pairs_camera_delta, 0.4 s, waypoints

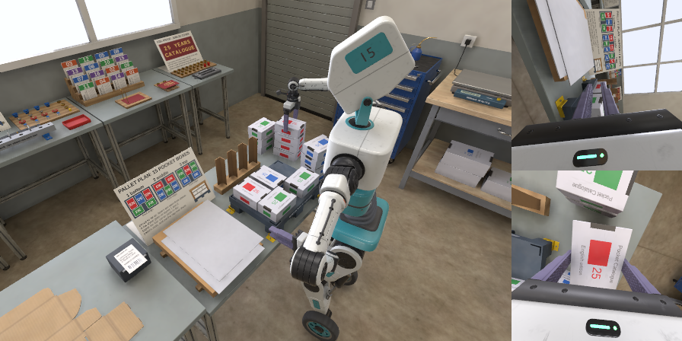R 208 -272 1760, 0 77 64, 52 -55 65, 113. L 72 254 1210, -73 -28 62, -13 -83 -54, 20. Base. Camera 1122, 0 -77 -64

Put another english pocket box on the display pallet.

R: position x=+0 y=-6 z=-5 grip=-12 | base forward=+0 left=+0 turn_left=+0.0
